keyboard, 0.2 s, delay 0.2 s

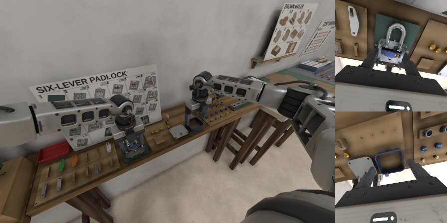R 139 434 460, 0 100 0, 88 0 47, 91. L -147 453 321, 0 100 0, 88 0 48, 67. Base. Camera 488, 0 64 77, 100 0 0

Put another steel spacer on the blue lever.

L> r8 z4
